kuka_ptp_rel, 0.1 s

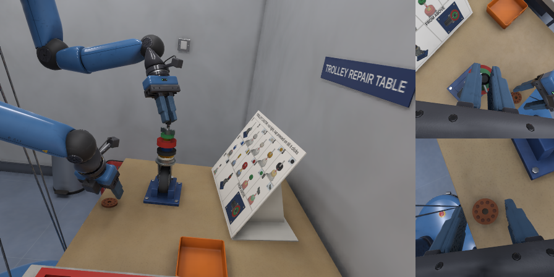R joints -8 -16 83 37 -53 104, 350 -69 51, 24 52 -82, 91 -42 0, 58. L joints -19 8 100 24 -82 137, 511 -33 270, 24 -52 -82, -90 -43 0, 15. Torso joints 845. Base. Camera 420 -837 499, 24 91 -33, 97 -22 12

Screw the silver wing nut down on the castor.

R: PTP_REL {A1 -0.90, A2 1.03, A3 -2.54, A4 0.60, A5 1.69, A6 -0.34}
L: PTP_REL {A1 0.08, A2 -0.03, A3 -0.36, A4 0.06, A5 0.32, A6 -0.23}
L: GRIP(0.0)
